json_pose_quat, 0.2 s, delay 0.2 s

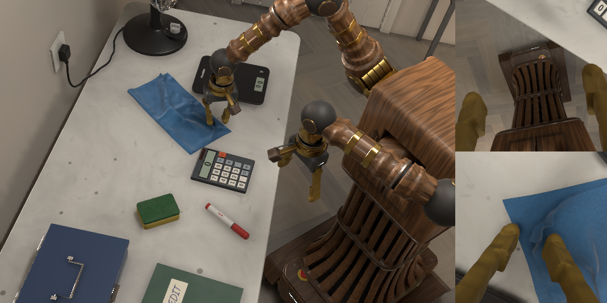R 399 -420 773, 0 0 -100, 93 -38 -1, 27. L 426 -62 920, 0 0 -100, 0 -100 0, 100. Camera 1096 444 1965, -42 -48 -77, -82 56 10
{"right": {"position": [0.399, -0.420, 0.773], "rotation": [0.002, -0.830, -0.558, 0.001], "gripper": 0.027}, "left": {"position": [0.426, -0.062, 0.920], "rotation": [0.001, -1.000, 0.000, 0.000], "gripper": 0.100}}

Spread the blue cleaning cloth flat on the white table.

{"right": {"position": [0.398, -0.420, 0.762], "rotation": [0.002, -0.828, -0.561, 0.001]}, "left": {"position": [0.426, -0.062, 0.919]}}
